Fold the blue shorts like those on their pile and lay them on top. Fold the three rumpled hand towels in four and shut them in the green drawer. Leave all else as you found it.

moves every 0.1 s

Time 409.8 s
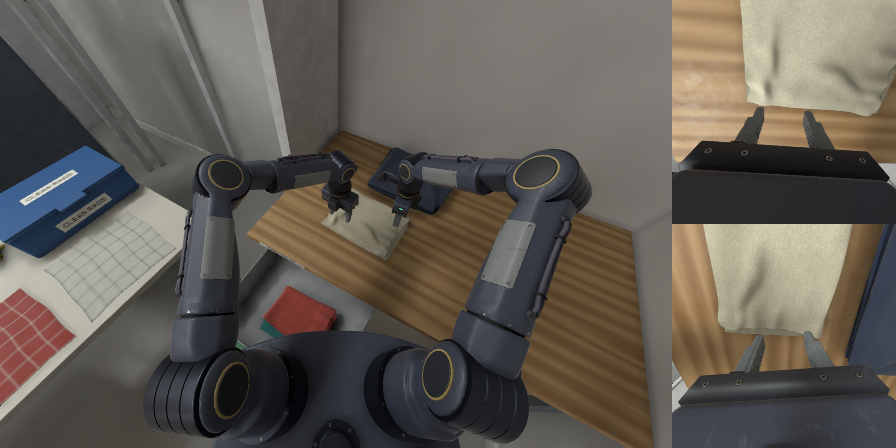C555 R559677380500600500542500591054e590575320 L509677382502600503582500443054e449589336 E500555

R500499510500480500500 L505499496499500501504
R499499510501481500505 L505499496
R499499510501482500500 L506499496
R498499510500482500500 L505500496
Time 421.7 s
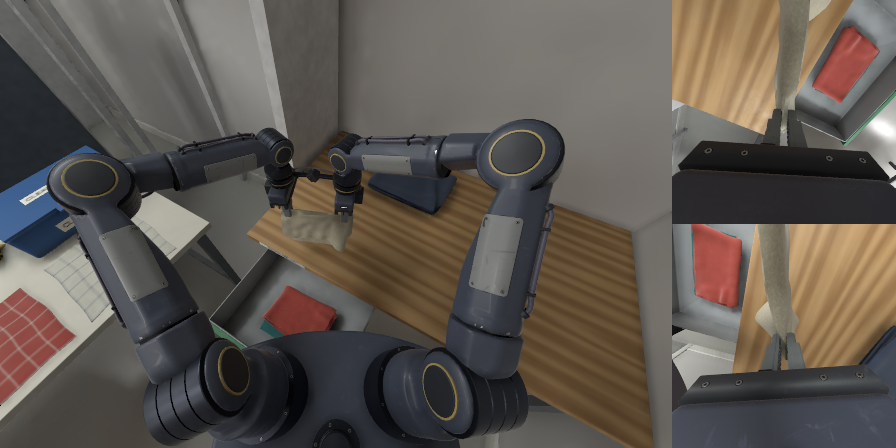C555 R510651360499600498516502599008e569561318 L469652367499600497484497401008e413573318 E500555

R477501474499515500500 L479501495499516501500
R476501474499516500500e486497499 L480501495499516501500
R475502474498516500500e485498500 L481502494499516500500
R475503475498515500500 L482503495499515500500
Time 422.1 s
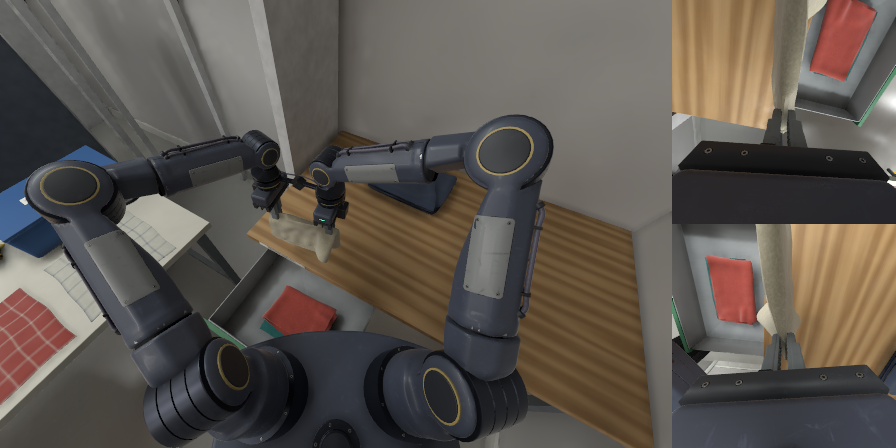C555 R500652350498600497538504593008e563558317 L461652365498600496462496408008e408574315 E500555

R475503475499515500500 L484503495499514500500
R480503479499512500500 L488502496500512501500
R486502485499508500500 L492501497500509501500
R494501492499504500500 L496500498500505500500
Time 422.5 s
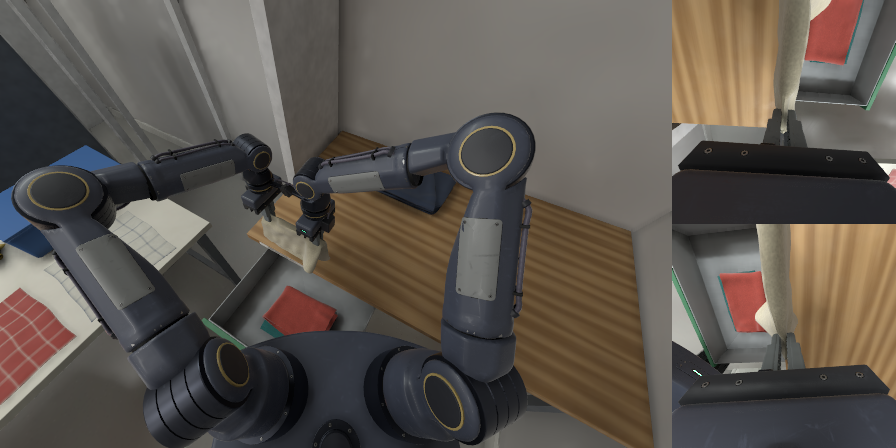C555 R492653343498600496550504587008e556557317 L456653364497600496450495414008e405574313 E500555

R498500497500502500500 L499499499
hold
hold
hold
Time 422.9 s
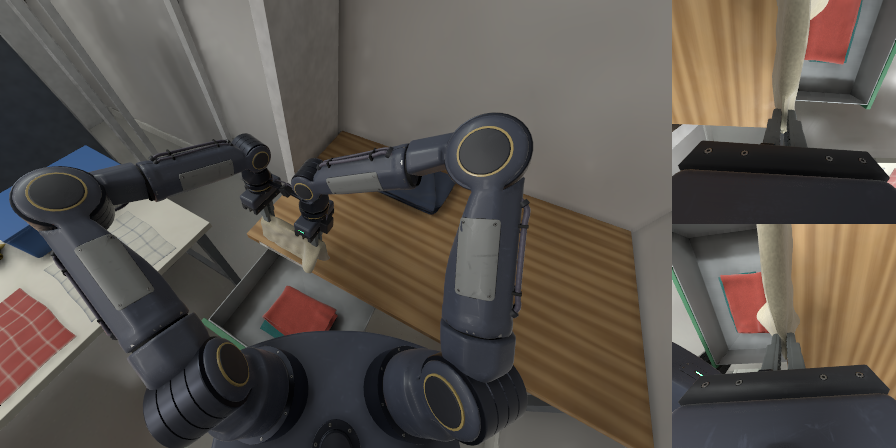C555 R492653342498600496551504586008e555556317 L456653364498600496449495414008e404574312 E500555

hold
R502499499 L501499499
R503499499 L502499499
hold
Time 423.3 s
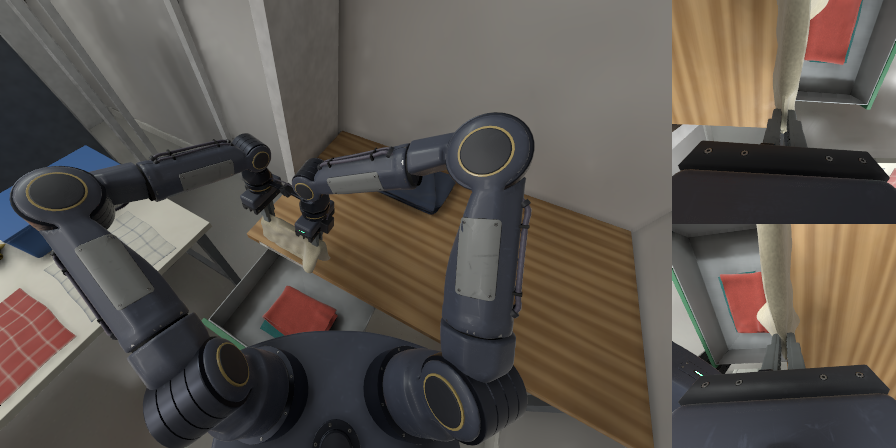C555 R492653342498600496551504586008e556556317 L456653364498600496449495414008e405574312 E500555

hold
hold
hold
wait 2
B498500500
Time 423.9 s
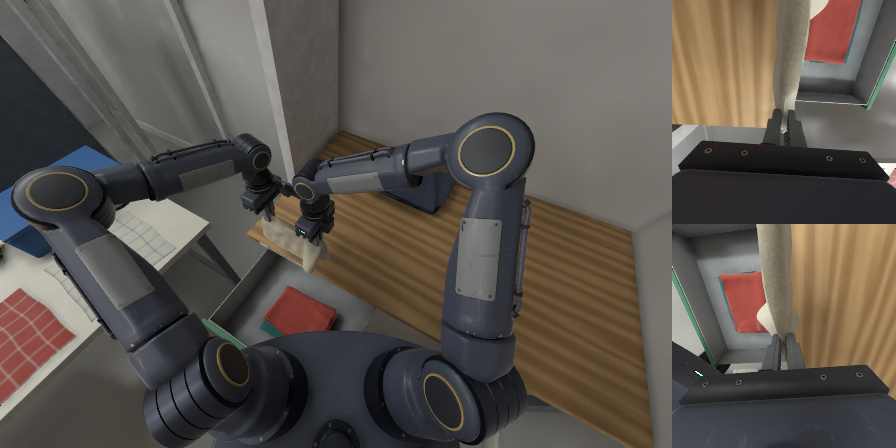C555 R492653342498600496551504586008e556556316 L456653364498600496449495414008e405574312 E500555

B490500500
B476500500
B460501499
B448501499
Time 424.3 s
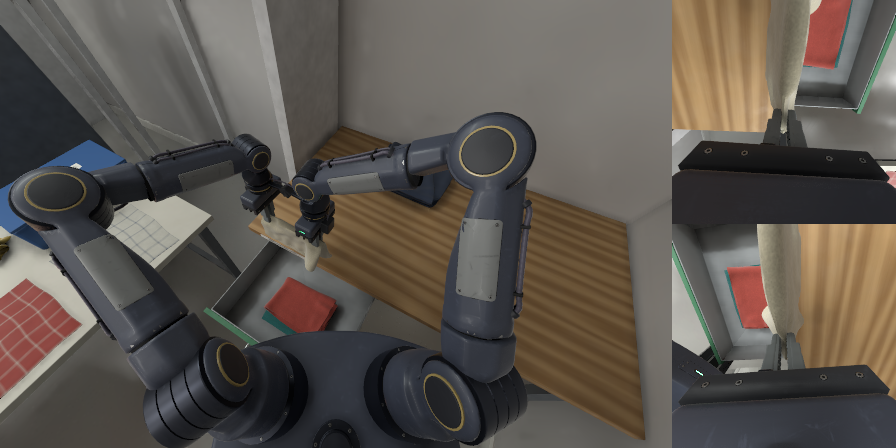C555 R492653341498600496551505586008e556556315 L456654363498600495449495414008e404574310 E500555

B441501499
B440501499
B442501499
R501500500 B452501499
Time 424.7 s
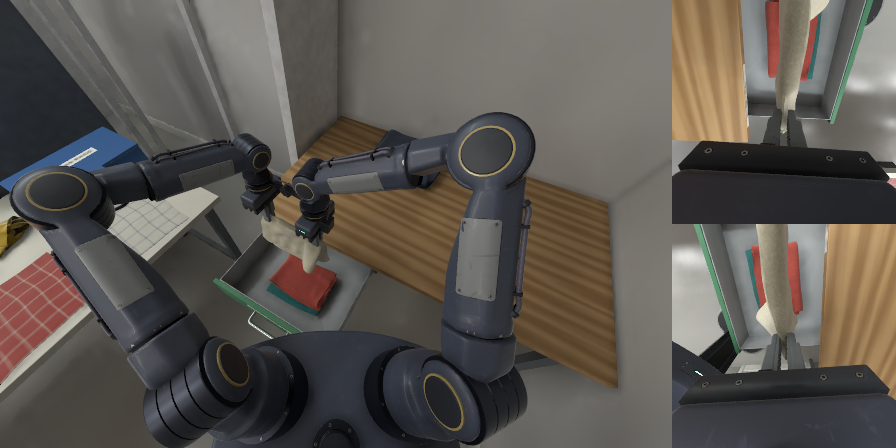C555 R492653343498600497551504586008e556556320 L456653364498600496449495414008e405574316 E500555

B462500500
B476500500
hold
hold
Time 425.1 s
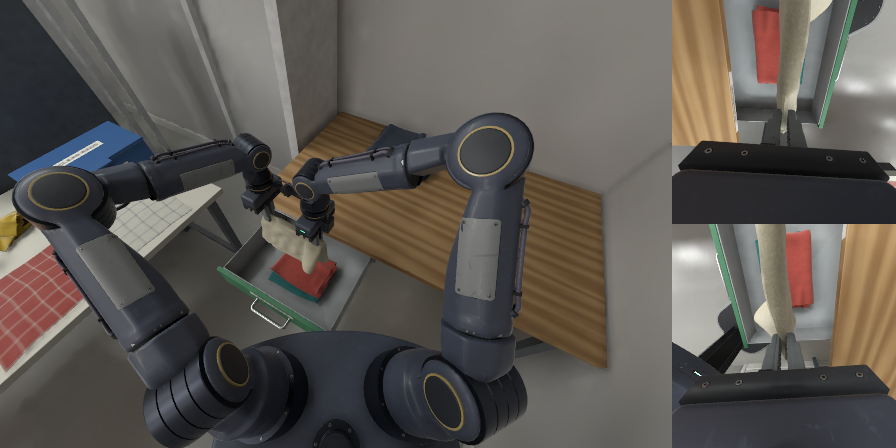C555 R492653343498600497551504586008e556557318 L456653365498600496449495414008e405574314 E500555

hold
hold
hold
hold
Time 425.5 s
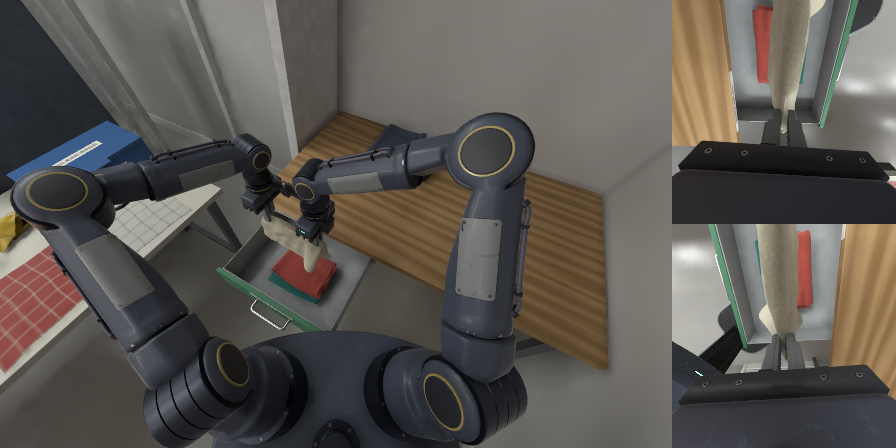C555 R492653342498600496551504586008e556556317 L456653364498600496449495414008e405574313 E500555

hold
hold
R501499499500500500500
hold
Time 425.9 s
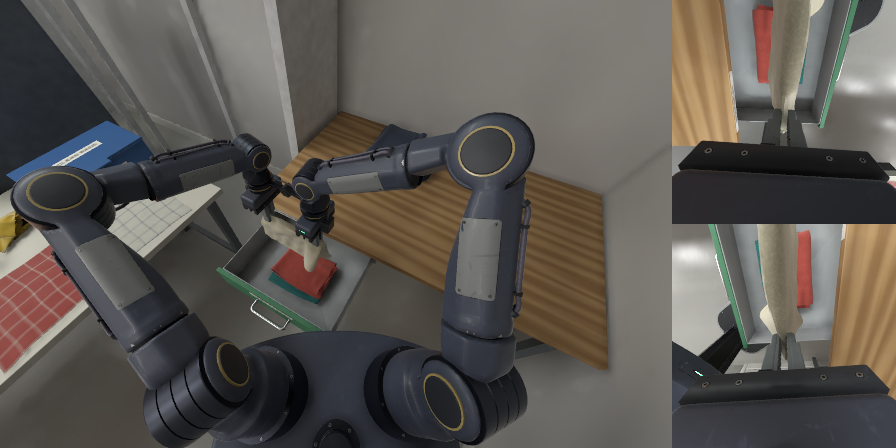C555 R492653342498600496551504586008e556556317 L456653364498600496449495414008e405574312 E500555

hold
E501501
E513506
E536517
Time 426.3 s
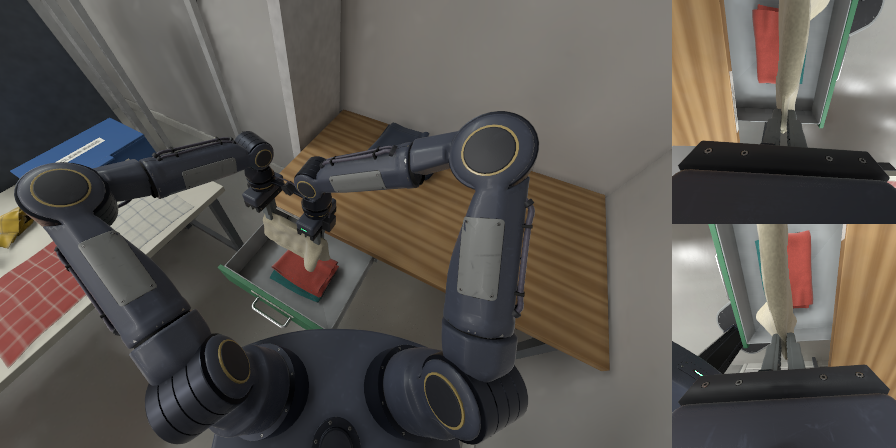C556 R495653343497600496553504585008e558556315 L459653365497600496447495416008e407574315 E501556

E557527
E561528
E543520
hold
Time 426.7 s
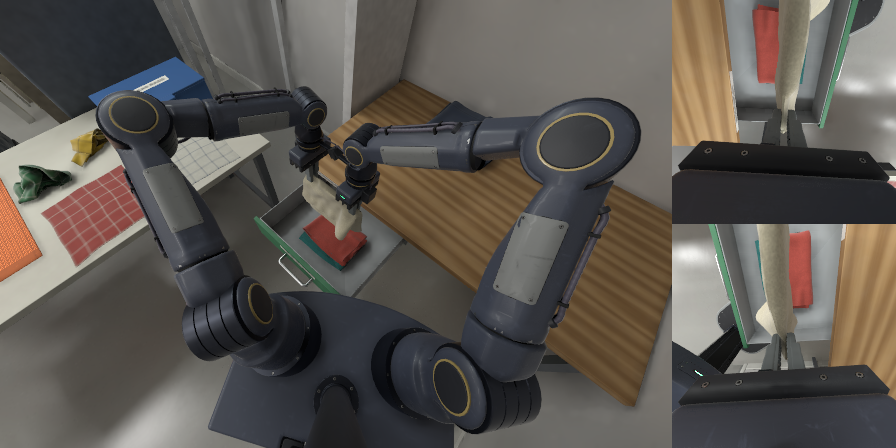C561 R518651344497600497569504572008e574555304 L488652373497600496430495429008e426572335 E513561

hold
hold
hold
hold
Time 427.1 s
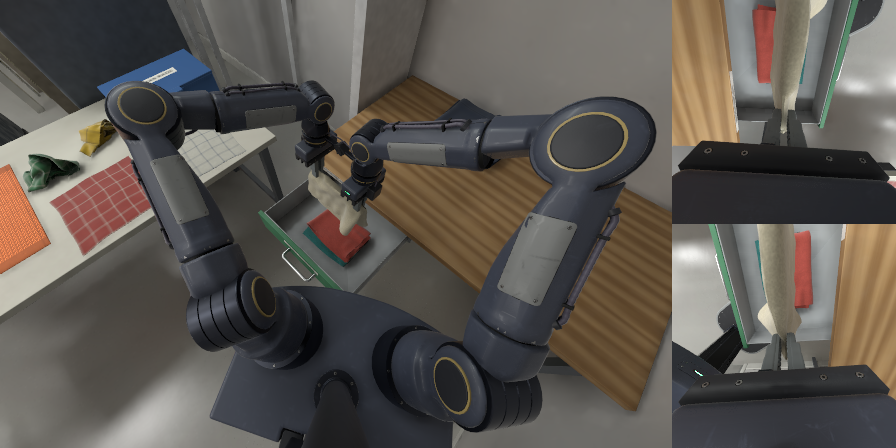C562 R521651343497600497571504570008e576554302 L492651374497600496428495431008e429572337 E515562

hold
hold
hold
hold
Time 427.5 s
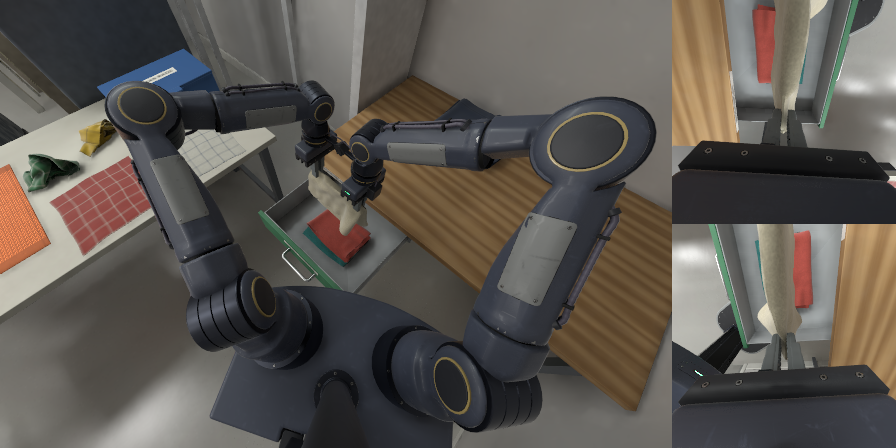C562 R521651343497600497571504570008e576554302 L492651374497600496428495431008e429572337 E515562

hold
hold
hold
hold
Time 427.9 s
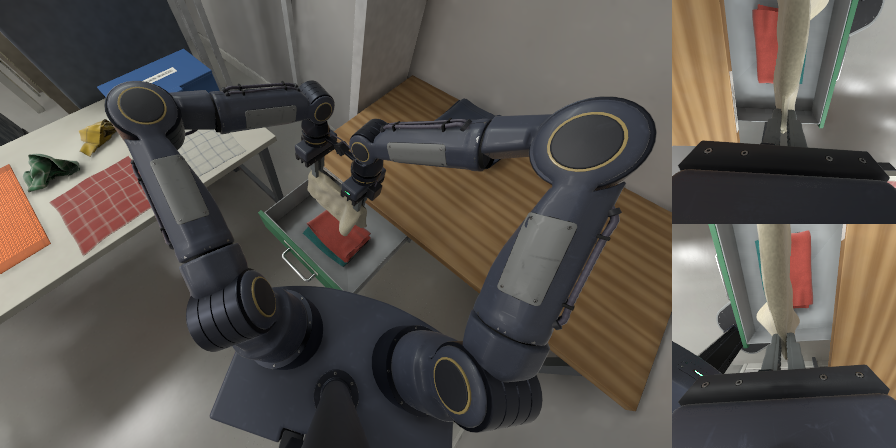C562 R521651343497600497571504570008e576554302 L492651374497600496428495431008e429572337 E515562

hold
hold
hold
hold
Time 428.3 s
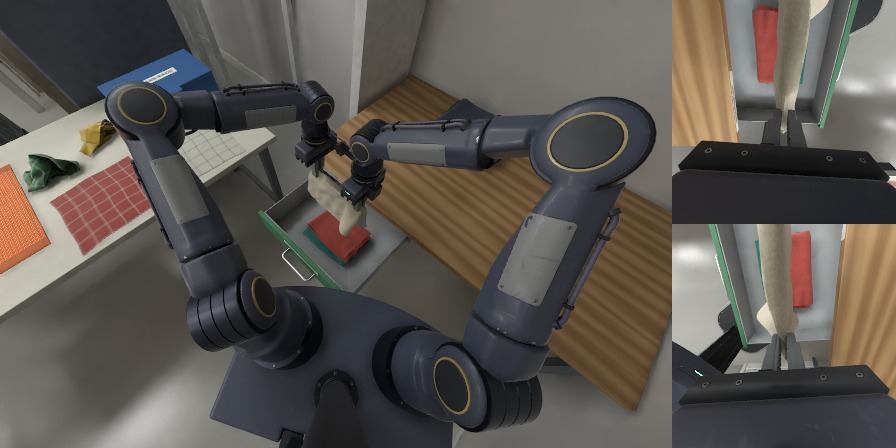C562 R521651343497600497571504570008e576554302 L492651374497600496428495431008e429572337 E515562

hold
hold
hold
hold
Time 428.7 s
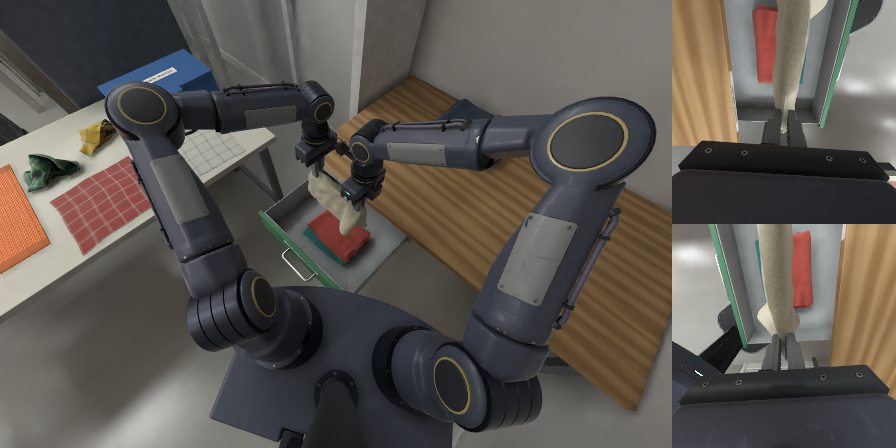C562 R521651343497600497571504570008e576554302 L492651374497600496428495431008e429572337 E515562

hold
hold
R497506495498501502500 L498505496498501502500
R493513491496502505500 L494512492496502505500
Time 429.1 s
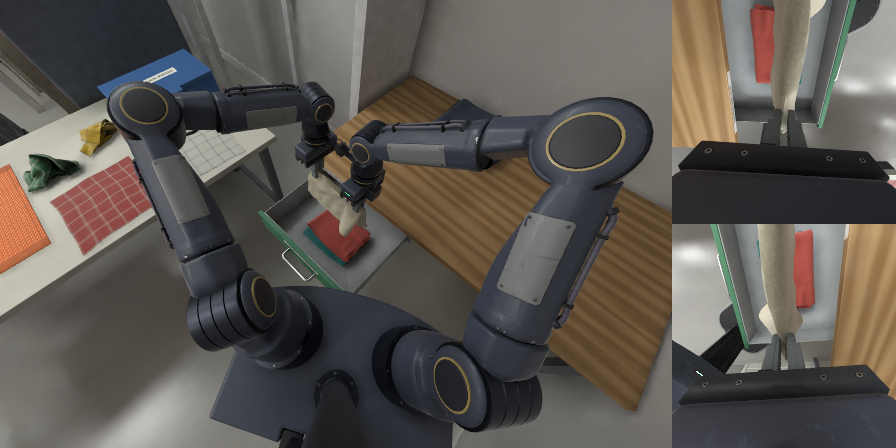C562 R520653343495600495572507569008e576555302 L491653373495600494428492431008e429573338 E515562

R490521488493503507500 L491521490494503507500
R487525486492503509500 L490527488492503509500
R486530485491503510500 L489530488491503510500
R486531485490504511500 L490531488490504511500
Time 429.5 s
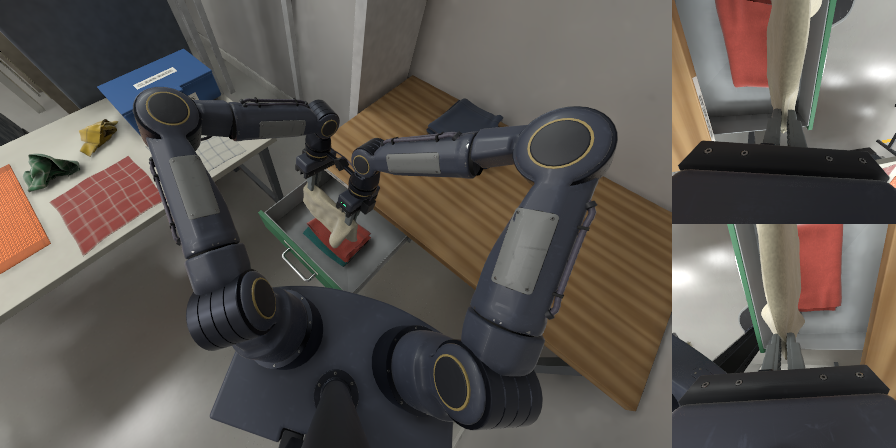C562 R515662338484598486572521566008e578562308 L487663369484598486427478435008e433578342 E515562

R488531486490504511500 L491530489491503511500e515525516
R489530488491503510500 L493529491492503510500
R490528489493503509500 L493528492493503508500
R492524491495502507500 L495524494494502507500
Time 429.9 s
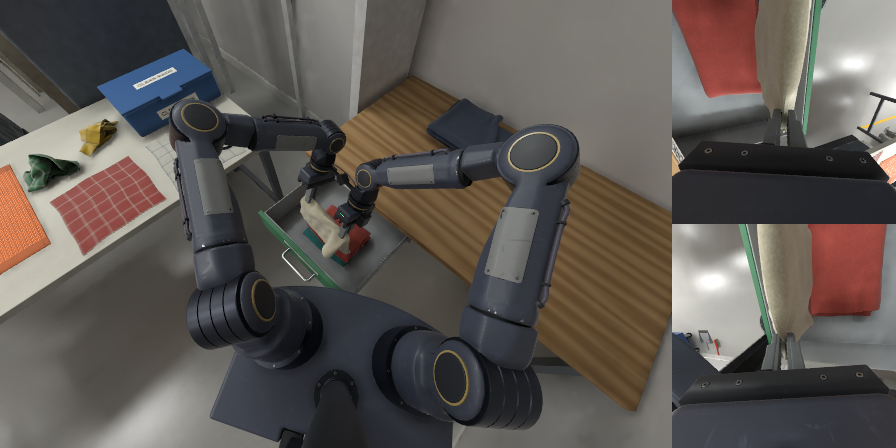C562 R510677333468591475571540558008e581575314 L483677365469591475429460442008e439587347 E515562

R494523492496502506500 L496522494496502506500
R494524492496502506500 L497523494496502506500
R495523493495502506500 L497523495495502506500
R497522495495501506500 L498523496495502506500
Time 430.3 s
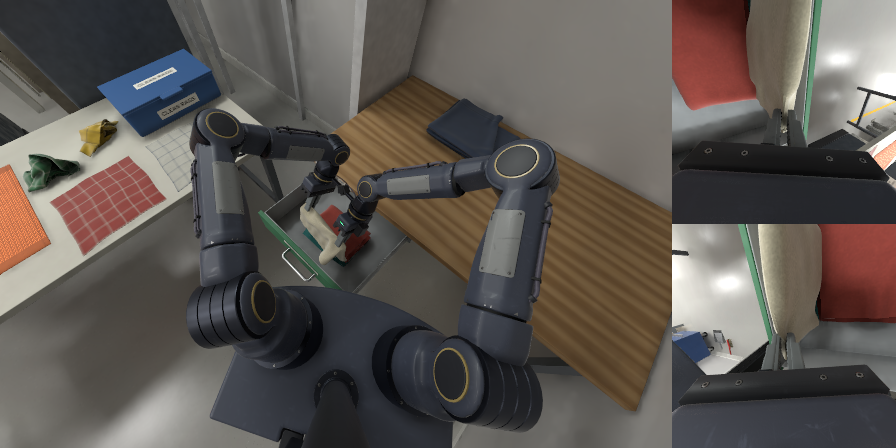C562 R507687330460587470569550553007e584586318 L482687364460587469431450447008e444595351 E515562

R502518501496500505500 L501518500496500505500
R507514505498499503500 L505513504498499503500
R511510509499498501500e509518501 L508509507499498502500
R513507510500498500500 L509507508500498501500
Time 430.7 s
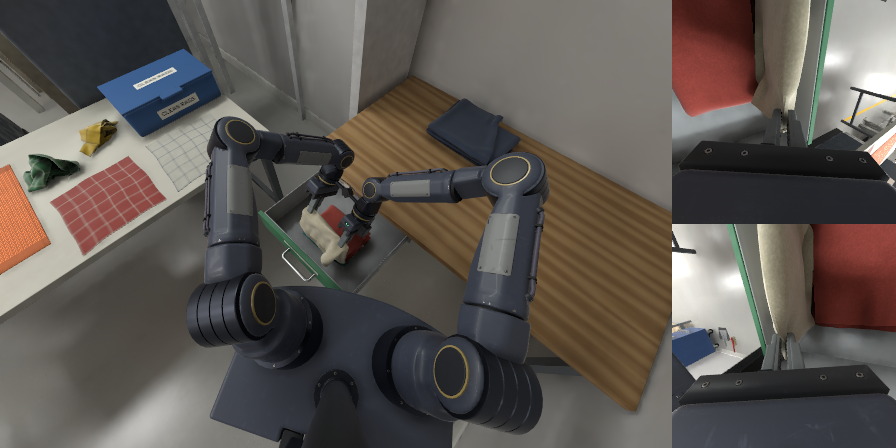C562 R510693333458585467566553553007e587595319 L484693366458584466434446447008e450601353 E515562

R514506512501497500500 L509506509501497499500e507512502
R513506512502497499500 L509505509502497498500e503511501
R513506512502497497500 L509506509503497497500e504507501
R514506512503496496500 L510506509503497497500e505507501
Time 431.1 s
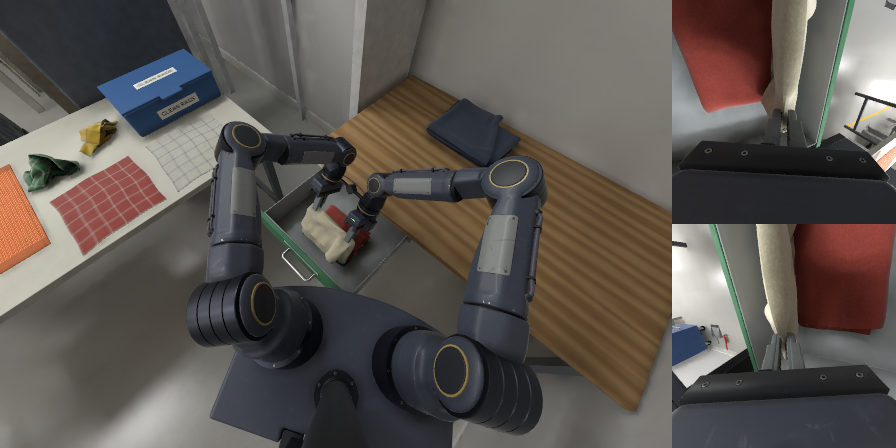C562 R516695339462587468565550557007e588597319 L488696370462587467435450443008e452605353 E515562

R514508512504497495500 L510508509504497496500
R513509511505497495500 L510508510505497495500
R510507509505498495500 L508507508505497495500
R508506506504498496500 L506506506504498496500
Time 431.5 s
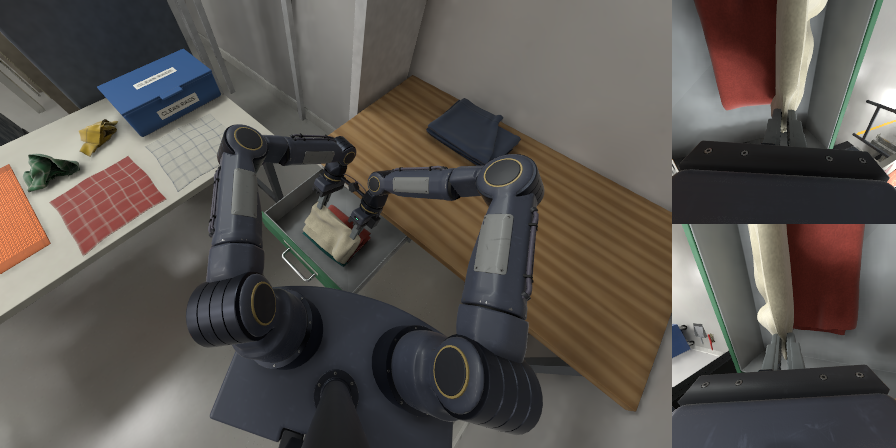C562 R521699343469591471566542562007e586597320 L492699373469590471434457438008e453607353 E515562

R505503504 L503503503
hold
hold
R500499498
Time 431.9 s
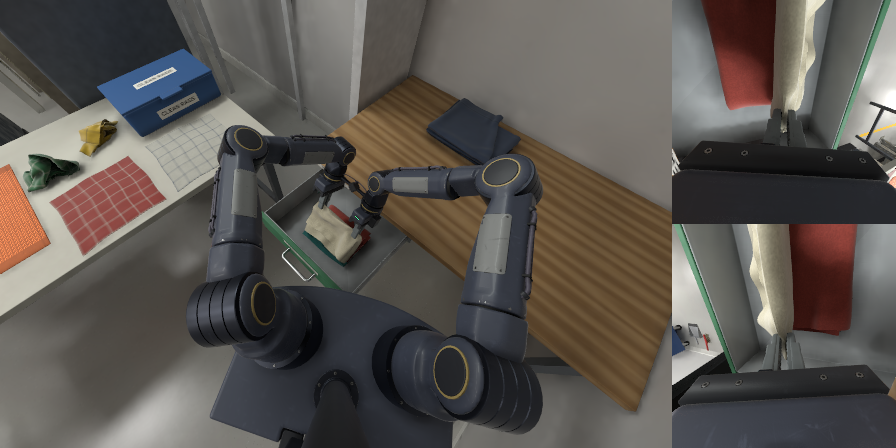C562 R521699344470591472566541563007e585597320 L493700374470591471434459438008e453607353 E515562

L500499499
hold
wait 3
R502501501502500498500 L502501501502500498500
R505504504503499497500 L504503504504499497500
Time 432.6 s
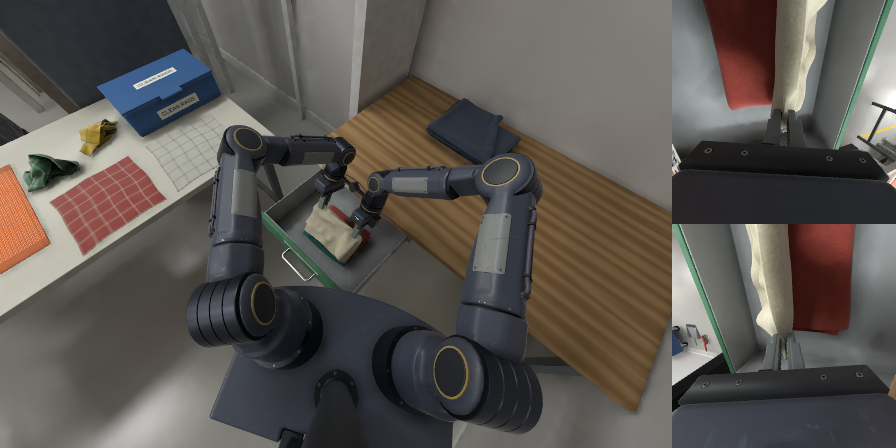C562 R522700344471592473567540563007e585596320 L493700374471592472433460437008e452607353 E515562

R507507506505499495500 L506506506505499495500
R509510508507499494500 L509510508507499494500
R509511508508499492500 L509512508508499492500
R509512508508499492500 L509513507508500492500
